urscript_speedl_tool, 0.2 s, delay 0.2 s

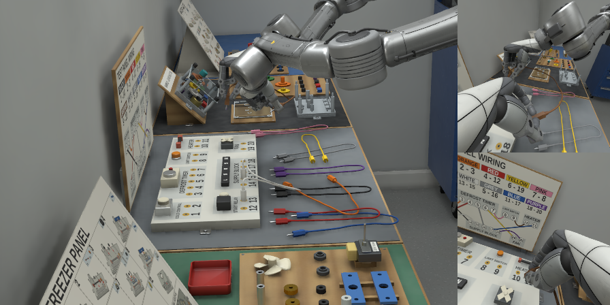R -31 574 2030, -25 94 -25, -96 -21 16, 0, tips 17 40 134, 17 62 136, 7 49 68, -11 46 60. L 91 579 1897, 52 80 31, 50 1 -87, 0, tips 18 -41 122, 19 -62 123, 7 -48 72, -11 -45 64. Base. Camera 734, -2 34 94, 100 5 0

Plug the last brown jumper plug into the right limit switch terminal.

speedl(in_tool([0.020, 0.137, 0.139, 0.42, -0.48, -0.19]), a=5) # right
rq_move(255) # right
set_thumb([0.000, 0.000, 0.000]) # right
set_index([0.000, 0.000, 0.000]) # right
set_middle([0.000, 0.000, 0.000]) # right
set_ring([0.000, 0.000, 0.000]) # right
speedl(in_tool([0.001, -0.001, -0.002, 0.00, 0.00, 0.00]), a=5) # left
rq_move(255) # left
set_thumb([0.000, 0.011, 0.006]) # left
set_index([-0.002, -0.013, 0.010]) # left
set_middle([0.000, 0.000, -0.008]) # left
set_ring([0.000, 0.000, -0.005]) # left
set_base([0.000, 0.000, 0.00])
